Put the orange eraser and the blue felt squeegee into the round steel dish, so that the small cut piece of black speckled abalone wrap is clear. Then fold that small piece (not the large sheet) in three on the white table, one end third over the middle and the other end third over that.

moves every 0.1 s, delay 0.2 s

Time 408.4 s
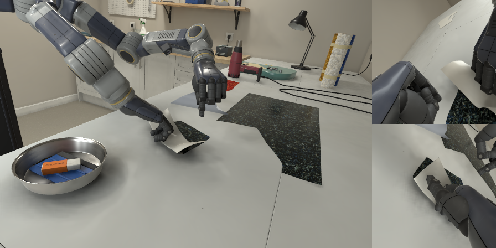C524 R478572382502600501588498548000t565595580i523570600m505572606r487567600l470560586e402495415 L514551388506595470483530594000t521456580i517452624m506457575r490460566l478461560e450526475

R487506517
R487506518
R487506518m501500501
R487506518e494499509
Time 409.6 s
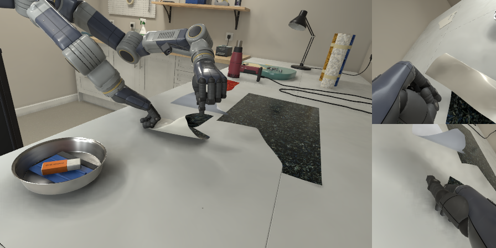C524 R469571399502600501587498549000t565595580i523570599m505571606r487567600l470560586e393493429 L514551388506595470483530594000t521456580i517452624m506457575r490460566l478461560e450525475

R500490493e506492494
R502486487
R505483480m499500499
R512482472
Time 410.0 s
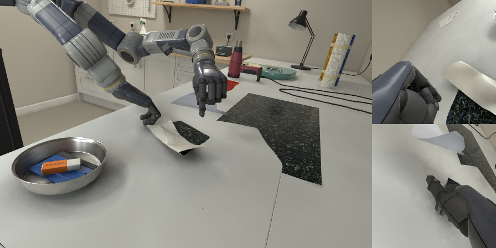C524 R469568396500600500587500550000t565595580i523570599m505572607r487567600l470560586e394491428 L514551389506595470483530594000t521456580i517452624m506457575r490460566l478461560e450526475

R517483465
R523487461m500500499e524500461
R528491461e524503455
R531495464e521506452
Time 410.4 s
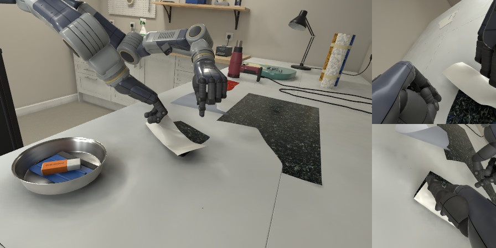C524 R477561381500600500587500550000t565595580i523570599m505572606r487567600l470560586e402489415 L514551388506595470483530594000t521456580i517452624m506457575r490460566l478461560e450525475

R530499470
R519499482
R506499494
hold
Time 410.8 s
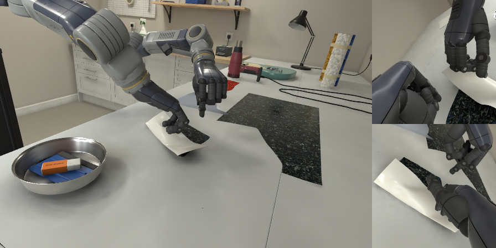C524 R489560368499600501587501550000t565595580i523570599m505572605r487567600l470560586e408492397 L514551388506595470483530594000t521456580i517452624m506457575r490460566l478461560e450526475

hold
hold
hold
L495501506499492497500
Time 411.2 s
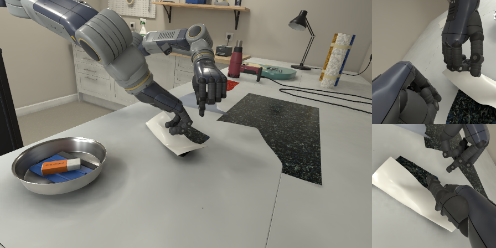C524 R489559368500600500587500550000t565595580i523570599m505572605r487567600l470560586e408492397 L514551389506595470483530594000t521456580i517452624m506457575r490460566l478461560e450526475

L491501513498485495500
L488500516496483495500
L488500515496482495500
L488502514497482495500
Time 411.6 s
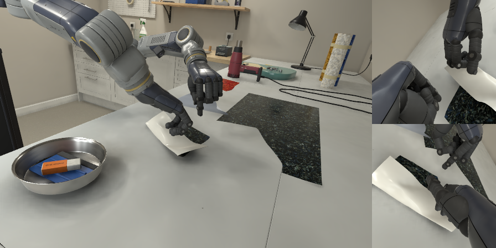C524 R489560368500600500587500550000t565595580i523570599m505572605r487567600l470560586e408492397 L512551393516594469468535588000t521456580i517452624m506457575r490460566l478461560e444534484

L489501514497483495500
L490501514497483495500
L490502514497483494500
L489502514497483494500
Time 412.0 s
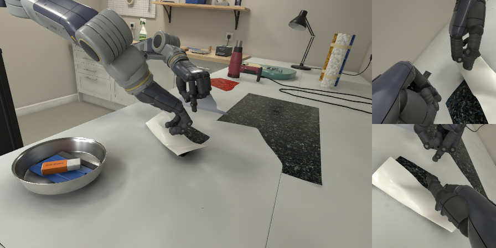C524 R489560368500600500587500550000t565595580i523570599m505572605r487567600l470560586e408492397 L508552400531590471449542575000t521456580i517452624m506457575r490460566l478461560e433546489

L489501514497482495500
L490501514498482495500
L491501514498482495500
L491501513498482494500
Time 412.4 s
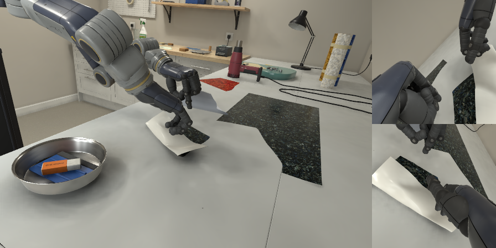C524 R489560368500600500587500550000t565595580i523570599m505572605r487567600l470560586e408492397 L505553407546586476435550557000t521456580i517452624m506457575r490460566l478461560e418556486

L492502511498482494500
L493502509497483495500
L493502509497483495500
L493504511498484495500
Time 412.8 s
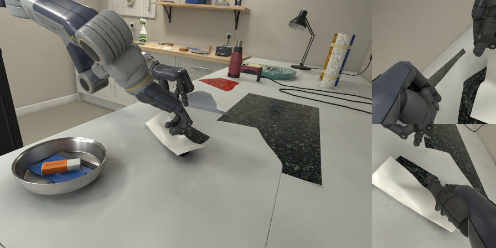C524 R489560368500600500587500550000t565595580i523570599m505572605r487567600l470560586e408492397 L502553412557581486426558536000t521456580i517452624m506457575r490460566l478461560e406562480

L493508512499487496500
L493514512499493497500
L495519511500498499500
L498519508
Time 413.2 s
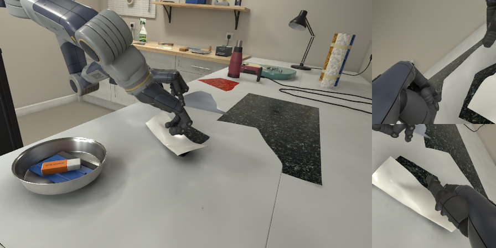C524 R489560368500600500587500550000t565595580i523570599m505572605r487567600l470560586e408492397 L500557417563577495425563520000t521456580i517452624m506457575r490460566l478461560e397565478

L499515504
L499508501
hold
hold
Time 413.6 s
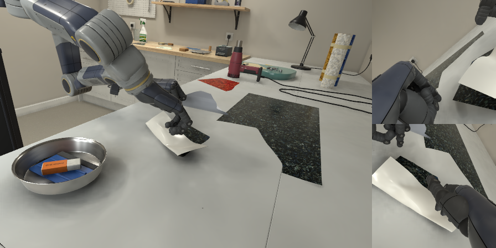C524 R489560368500600500587500550000t565595580i523570599m505572605r487567600l470560586e408492397 L500564420563577495425563520000t521456580i517452624m506457575r490460566l478461560e392565478

hold
hold
hold
L499498501
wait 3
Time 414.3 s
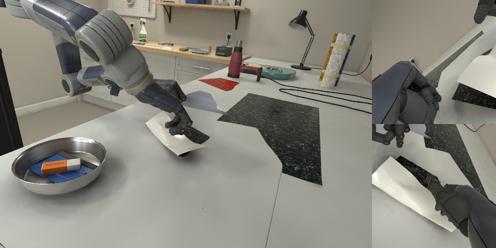C524 R489560368500600500587500550000t565595580i523570599m505572605r487567600l470560586e408492397 L500564420563577495425563520000t521456580i517452624m506457575r490460566l478461560e392565478

L498506501
L497513501
L497515500
L497514500
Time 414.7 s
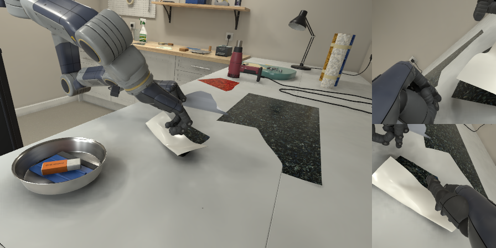C524 R489560368500600500587500550000t565595580i523570599m505572605r487567600l470560586e408492397 L499567420563577495425563520000t521456580i517452624m506457575r490460566l478461560e390566478

L497516500
L498520500
L500520498i500503499
L501519496i501505499
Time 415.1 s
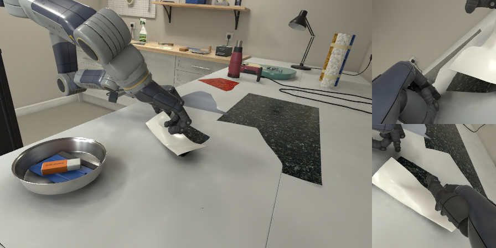C524 R488559368500600500587500550000t565595580i523570599m505572605r487567600l470560586e408492397 L498569420565576494426565520000t521456580i516445626m506457575r490460566l478461560e387566478

L502518494i501507498
L502518493i501509498
L502518491i502509498
L501518489i502510497
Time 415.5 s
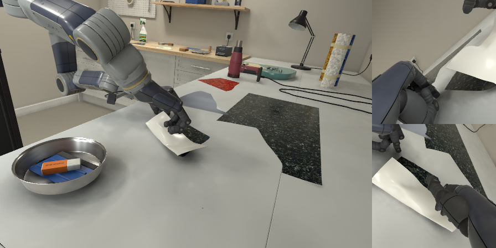C524 R488559369500600500587500550000t565595580i523570599m505572605r487567600l470560586e408493397 L498569420566575495427565519000t521456580i516444627m506457575r490460566l478461560e388566478

L500518489i502512496
L500518488i502513496
R501501499 L499518489500501504500i503515495
Li503516495
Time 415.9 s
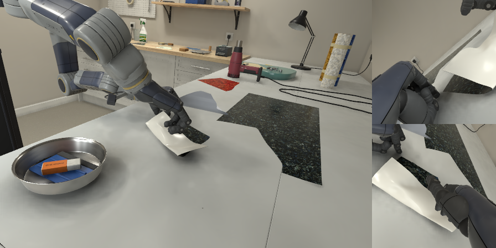C524 R488559368500600500587500550000t565595580i523570599m505572605r487567600l470560586e408493397 L498569418566575495427565519000t521456580i516444627m506457575r490460566l478461560e390566478

Li503517494
Li503518494
L498518491i504520493
R501501498 L498518490i504522492
L498518488
L497519487i504520492
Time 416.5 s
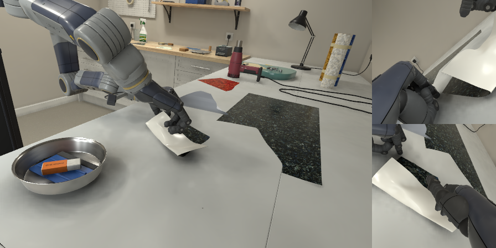C524 R488559369500600500587500550000t565595580i523570599m505572605r487567600l470560586e408493397 L498569418566575495427565518000t521456580i516445626m506457575r490460566l478461560e390566478

L497519487i504521492
L496519486i504521491
L496520487i504521491
Li504523490
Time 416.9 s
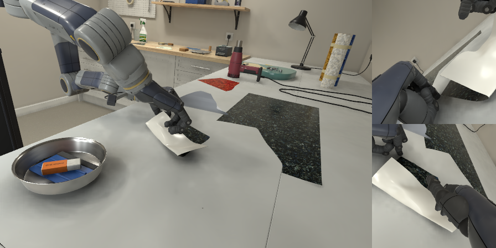C524 R488559369500600500587500550000t565595580i523570599m505572605r487567600l470560586e408493397 L499569417566575496427565518000t521456580i516447626m506457575r490460566l478461560e392565478

Li504523490
Li504524490
Li505525489
R501501498 L497519488496502505500i505526489
L496519488493502505500i505526488
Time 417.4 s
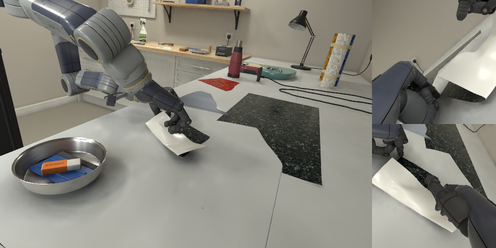C524 R488559369500600500587500550000t565595580i523570599m505572605r487567600l470560586e408493397 L498569417566575496427565518000t521456580i516447626m506457575r490460566l478461560e392565478

L496520488491503505500i505527487
L496520488491503505500i505527487
L495520488491502506500i505528486
L495520488491502506500
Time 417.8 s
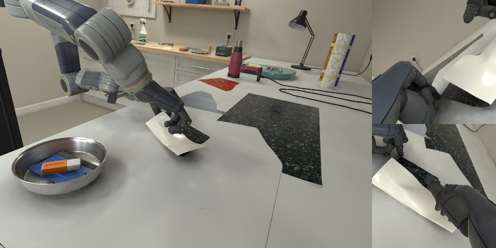C524 R488559369500600500587500550000t565595580i523570599m505572605r487567600l470560586e408493397 L499569416565575487426566511000t521456580i517449626m506457575r490460566l478461560e390566478

L495521488491503505500i505529485
L495521487491503505500i506529485
L495521487491502506500
L495521487491502506500i506530484
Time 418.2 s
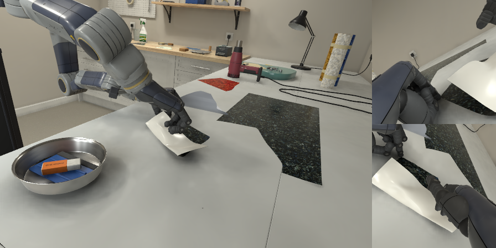C524 R488559369500600500587500550000t565595580i523570599m505572605r487567600l470560586e408493397 L499569416563574477424565503000t521456580i517449626m506457575r490460566l478461560e388566478

L495521487491503506500
L496521488491502506500i506531483
L496522488491502506500
R501501498 L496522488492502505500
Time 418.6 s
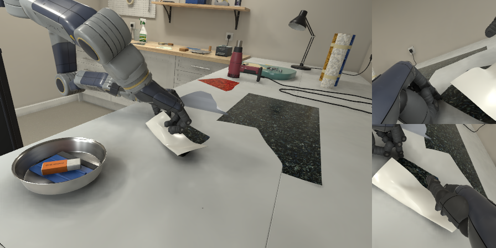C524 R488559369500600500587500550000t565595580i523570599m505572605r487567600l470560586e408493397 L498569415561572466423563494000t521456580i517449626m506457575r490460566l478461560e386566478

L496522487492502506500
L496522487491502506500
L495522487491503506500i506531482
L495523486491503506500
